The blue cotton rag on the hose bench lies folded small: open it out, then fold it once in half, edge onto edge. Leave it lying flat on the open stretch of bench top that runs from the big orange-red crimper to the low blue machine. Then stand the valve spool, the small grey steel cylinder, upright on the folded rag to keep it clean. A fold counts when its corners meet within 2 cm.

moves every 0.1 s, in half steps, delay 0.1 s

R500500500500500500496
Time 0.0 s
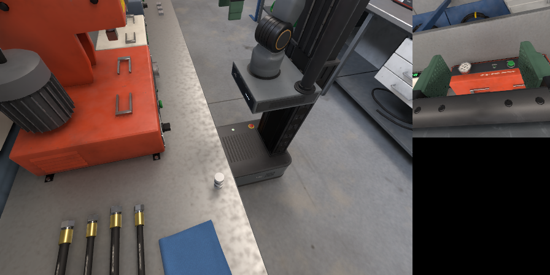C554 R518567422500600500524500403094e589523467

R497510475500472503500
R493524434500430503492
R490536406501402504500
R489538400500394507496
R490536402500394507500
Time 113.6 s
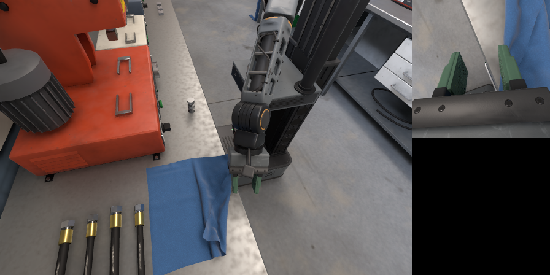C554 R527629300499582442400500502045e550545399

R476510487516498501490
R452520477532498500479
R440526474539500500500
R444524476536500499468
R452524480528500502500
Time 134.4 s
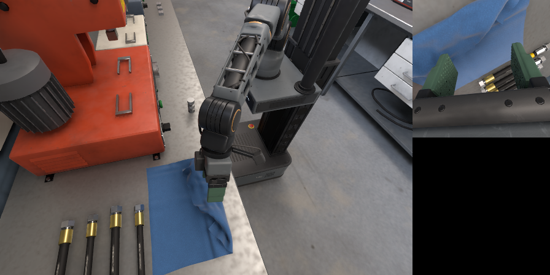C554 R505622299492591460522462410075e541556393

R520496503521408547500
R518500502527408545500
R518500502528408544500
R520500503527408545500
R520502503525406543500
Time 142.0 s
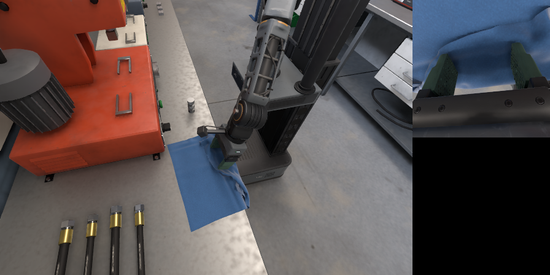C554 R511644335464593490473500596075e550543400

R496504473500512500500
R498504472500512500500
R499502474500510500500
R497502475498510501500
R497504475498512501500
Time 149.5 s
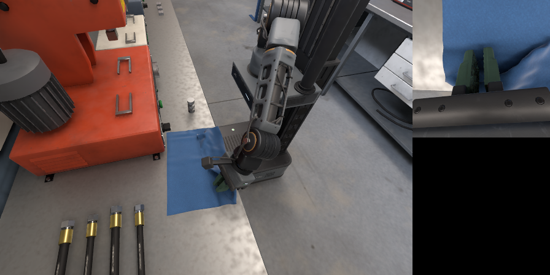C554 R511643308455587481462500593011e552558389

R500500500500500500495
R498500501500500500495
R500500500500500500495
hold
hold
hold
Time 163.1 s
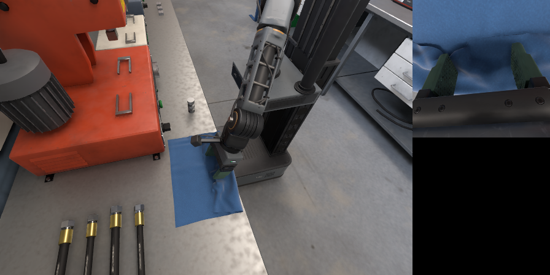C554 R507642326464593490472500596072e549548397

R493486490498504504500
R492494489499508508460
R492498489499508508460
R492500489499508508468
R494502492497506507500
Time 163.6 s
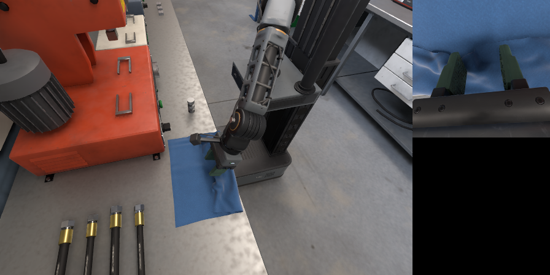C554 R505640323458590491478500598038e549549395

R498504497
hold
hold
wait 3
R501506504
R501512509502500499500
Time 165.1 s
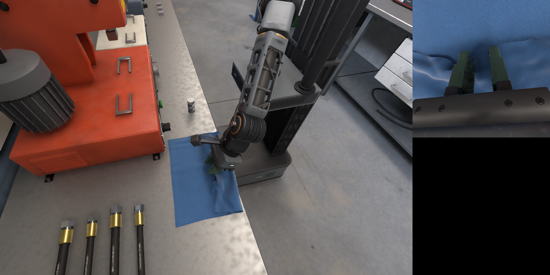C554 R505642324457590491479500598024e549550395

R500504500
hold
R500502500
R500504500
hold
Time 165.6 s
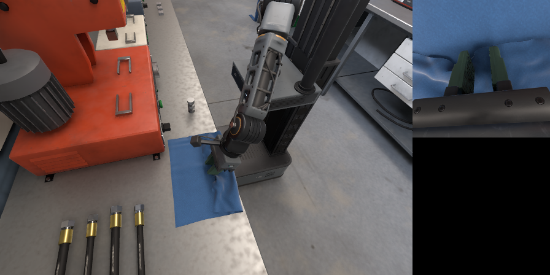C554 R505643324457590491479500598024e549551394

R500504500
R500500500
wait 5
R498500501500500500490
R498500501500500500490
R500500500500500500490
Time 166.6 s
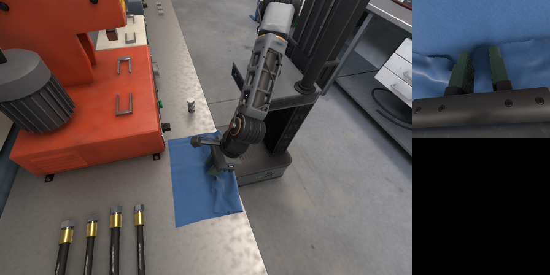C554 R505643324457590491479500598024e549551394

hold
R500500500500500500496
hold
hold
hold
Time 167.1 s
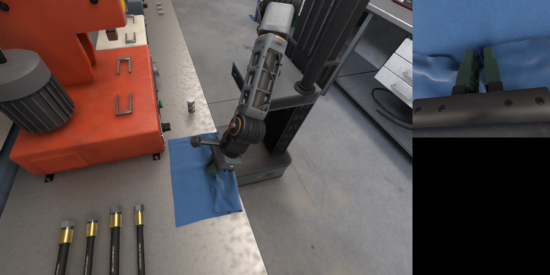C554 R505643324457590491479500598011e549551394

R500500500500500500494
R500500500500500500494
hold
hold
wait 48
R494492499
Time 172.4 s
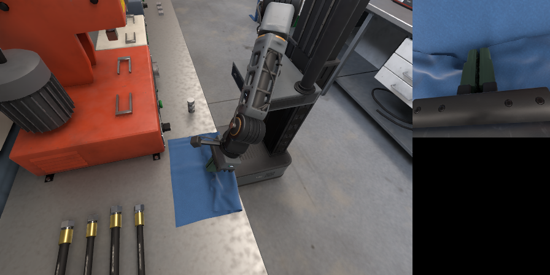C554 R505643324457590491479500598002e549551394

R489484498
R480482497
R475484496
R471488496
R471490496498500501500
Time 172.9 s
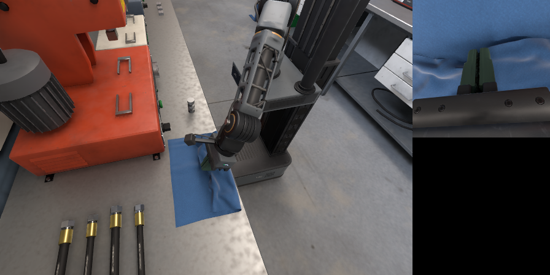C554 R500640323457590491479500598002e547550395

R480494497
hold
hold
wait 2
R487498499
R473498497501500502500
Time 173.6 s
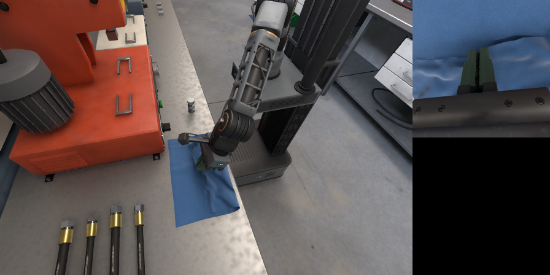C554 R497639322457590490479500598002e545551395

R466500497
R469502497500502500500
R469500497498502501500
R469500497
R469500497501500502500
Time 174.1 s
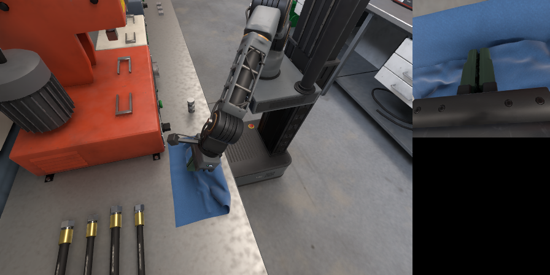C554 R488639321456589491480500598002e541555394

R470498499
R482500498
R494500499
hold
hold
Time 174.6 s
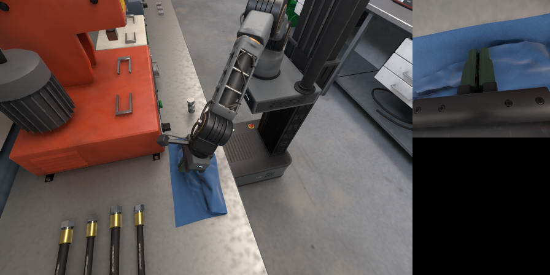C554 R483639321456589491480499598002e539557394

hold
R493506497
R485512493
R485518493
R492518496
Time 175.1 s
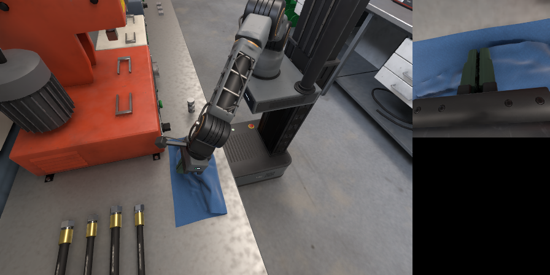C554 R481641320456589491480499598002e538560392

R497510500
hold
hold
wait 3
R500502500
hold
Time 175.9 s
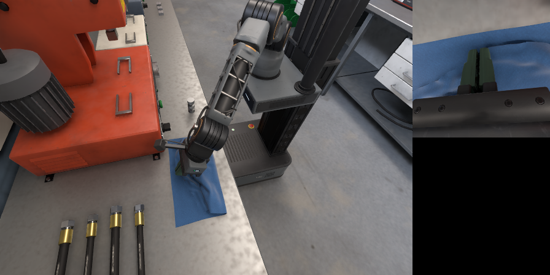C554 R481642320456589491480500598002e538561392

R500504500
R500504500
hold
R498502501
R498504501
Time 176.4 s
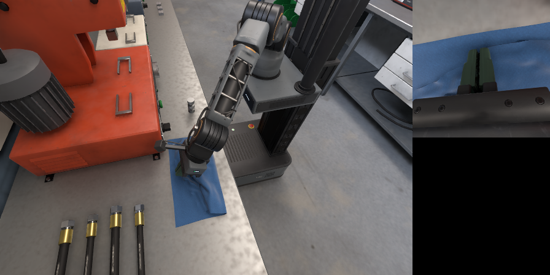C554 R481643320456589491480500598002e537561392

hold
R500500500
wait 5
R500500500500500500526
hold
hold
hold
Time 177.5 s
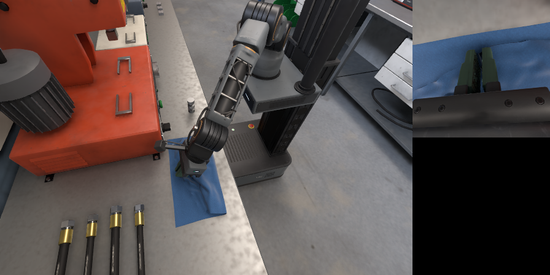C554 R481643320456589491480500598016e537561392

hold
hold
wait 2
R500488500
R503474498
R509456491
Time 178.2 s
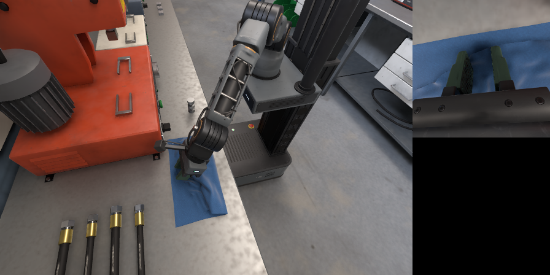C554 R481642320456589491480500598028e538560392

R515448482500498503503
R526456464499492506503
R540476450497484507497
R548490439497480510500
R552494434495478511493
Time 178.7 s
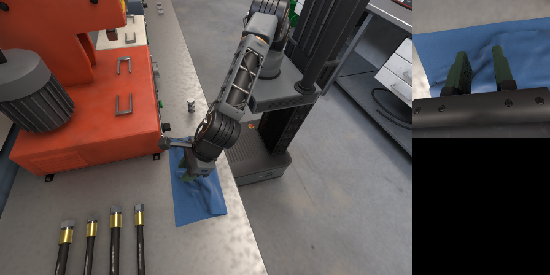C554 R488632311453587486472500596031e543560390

R554496430495476511500
R548498437497478510500
R531498461496486505500
hold
R500498500
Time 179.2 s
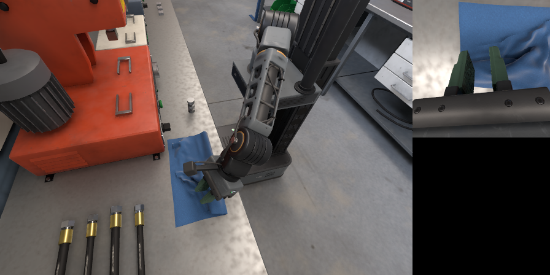C554 R499631296450583475456500590024e548564386

R498500501500500500500
R499502498
R488516494498492504500
R479530488497484507500
R478536486497484507500
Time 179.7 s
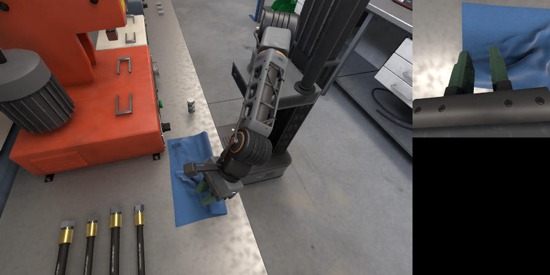C554 R498634295449582472453500588024e547566385

R482532488496486505500
R495528496
R503522500498496501500
R506512501
hold
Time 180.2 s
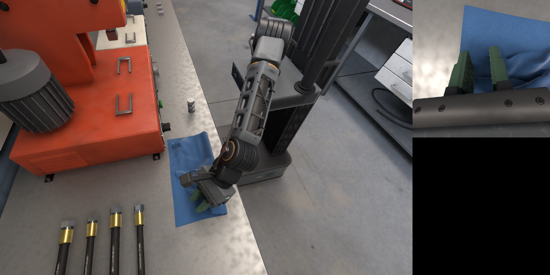C554 R495641294450580467445500584024e546569385

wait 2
R500500500
R500502500
hold
R500504500
R500504500
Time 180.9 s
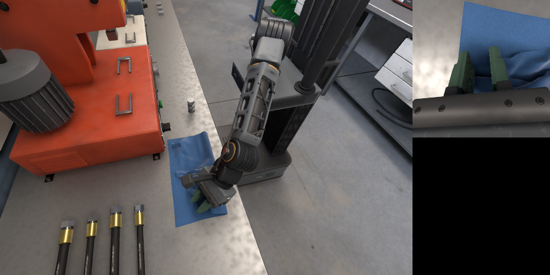C554 R495642294450580467445500584024e546569385

R500504500
hold
R500504500
R500504500
R500504500
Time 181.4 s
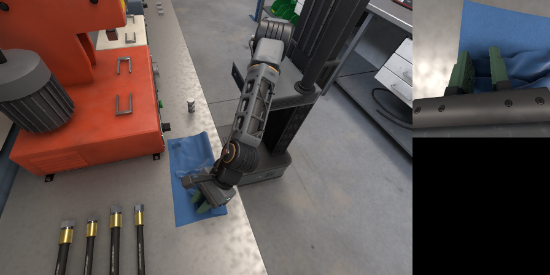C554 R495643294450580467445500584024e546570384

R500500500
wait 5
R500500500500500500490
R500500500500500500490
R500500500500500500490
hold
R500500500500500500490
hold
hold
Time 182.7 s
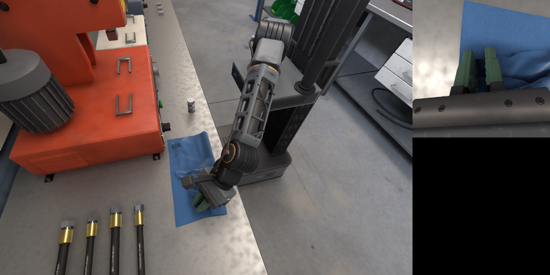C554 R496643294450580467445500584014e546570384

hold
hold
hold
R500500500500500500495
R500500500500500500495
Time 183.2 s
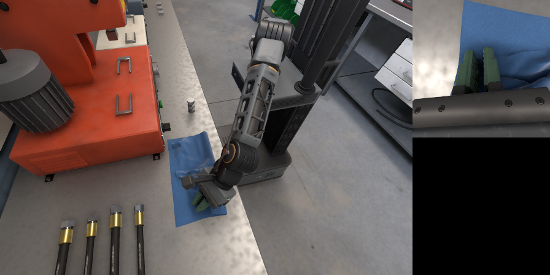C554 R495643294450580467445500584002e546570384

hold
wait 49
R494494499
R488488496
R483486493500500503500
R480488489498502504495
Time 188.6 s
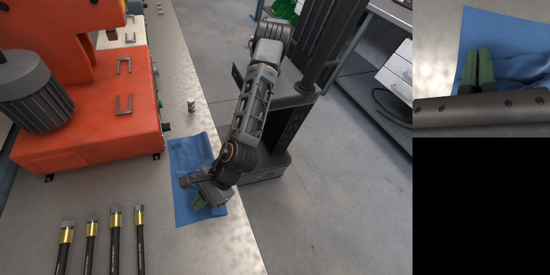C554 R494641293449579467445500584002e545570384

R479492488496502508500
R476494487494502509500
R476496487494502509500
R475496486492504510500
R475496486494504512500
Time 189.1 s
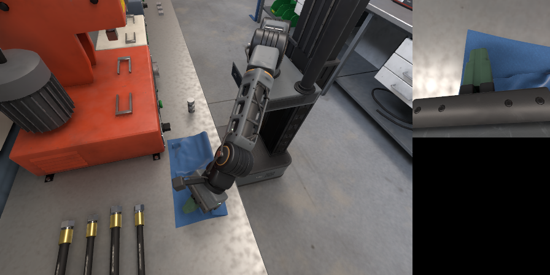C554 R488640289443574464447500585000e544575383

R476496487494502509500
R485498493496500505500
hold
hold
hold
R512476506500500500514
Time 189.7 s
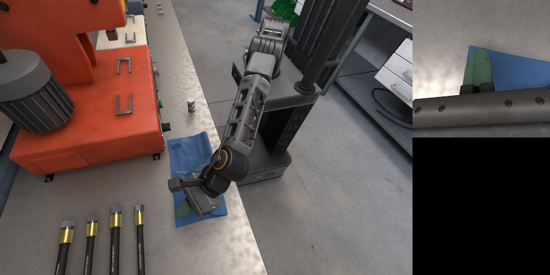C554 R484639287439570463448500585000e543580382

R525458514502500496520
R541460527506502488500
R552480536513502481530
R560490541516500474500
R563494541516500474500
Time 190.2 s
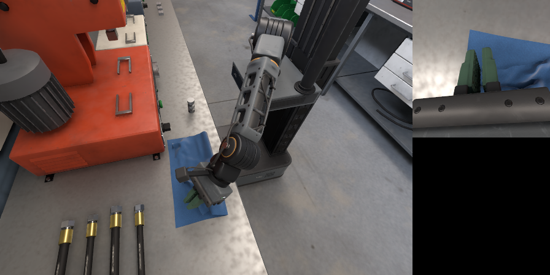C554 R492632292444576467448500586012e546567385

R541498527512500482500
hold
hold
hold
R482522488503498493500
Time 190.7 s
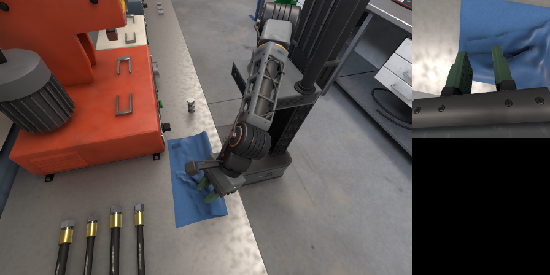C554 R501631298454585473448500586030e548561388

R467542477508498487503
R468550479506498488500
R485540489503498493500
R499524498500498497495
R508514504
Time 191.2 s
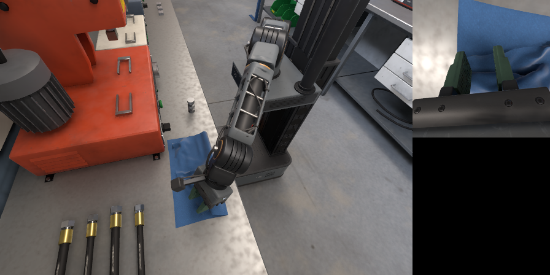C554 R495641294461589476447500585033e543576383

hold
hold
hold
hold
R501500502
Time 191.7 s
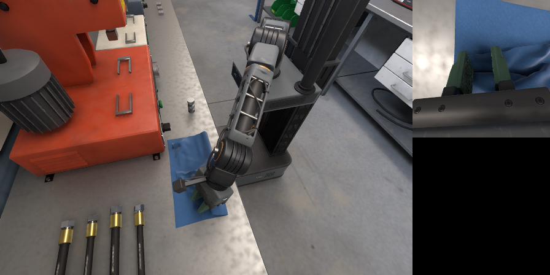C554 R496642295462589476447500585028e543574383

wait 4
R500502500
hold
R499504498
hold
R500504500
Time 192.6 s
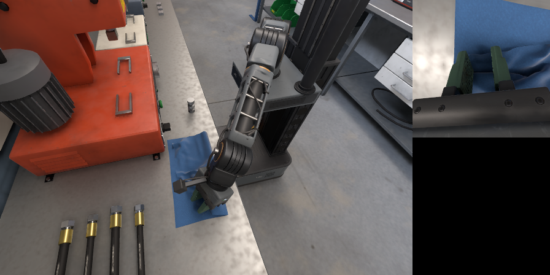C554 R496643294462589476447500585028e543575383

R501504502
hold
R500502500
R498502501
R498504501
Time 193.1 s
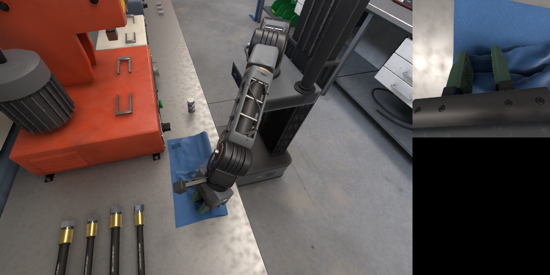C554 R496643295462589476447500585028e543575383

R500504500
R500506500
R500500500
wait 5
R500500500500500500490
R500500500500500500490
R500500500500500500490
hold
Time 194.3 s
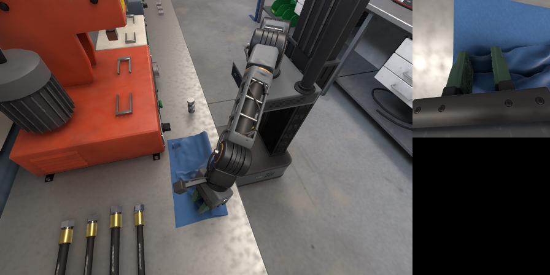C554 R496643295462589476447500585028e543575383

hold
R498500501500500500493
hold
hold
R500500500500500500494
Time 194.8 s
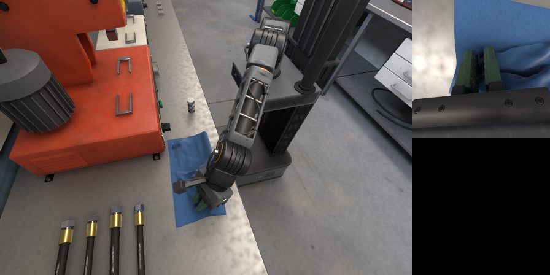C554 R496643295462589476447500585012e543575383

R500500500500500500494
R500500500500500500495
hold
hold
hold
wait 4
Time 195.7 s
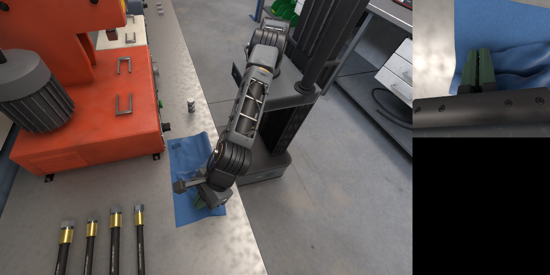C554 R496643295462589476447500585002e543575383

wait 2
R493490497
R487482495500502503500
R481480491497502507500
R478484489492502513500
R472490488490504517500
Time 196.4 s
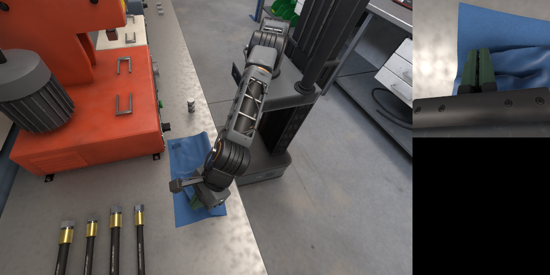C554 R493640293458587475447500585002e543576383

R472492488488506518500
R481496491
R495498496498500504500
hold
hold
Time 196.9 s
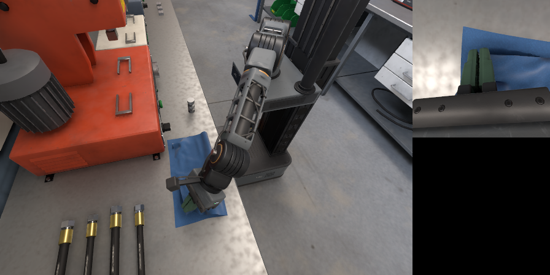C554 R488639291450581470449500586002e542578383

hold
R489500498496502508500
R477498494493504515500
R475500493492504516500
R477502492492504516500
R481506494493504515500
